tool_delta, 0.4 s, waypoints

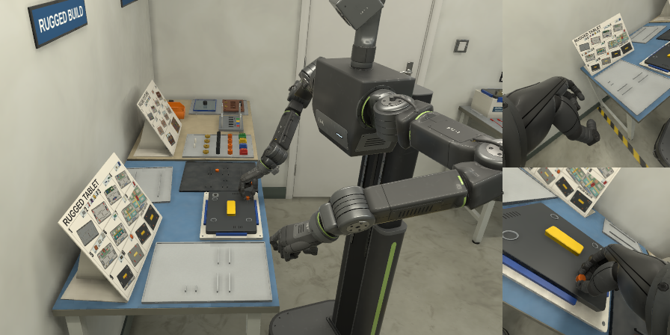R 13 834 1377, -5 98 -17, -100 -6 -4, 9, tips 13 28 105, 20 49 106, 5 49 105, -8 35 47, -18 35 43. L 110 569 708, 4 95 31, 99 0 -12, 26, tips 13 -13 90, 13 -66 92, 6 -36 62, -8 -34 55, -18 -32 50. Base. Camera 875, 1 46 89, 100 -3 0

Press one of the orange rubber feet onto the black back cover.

R498500501500500500491t502511497i499493498m500495498r500500500l500499501 L500500500500500500499i500501500m500500500r500499499l500499500 B500500500
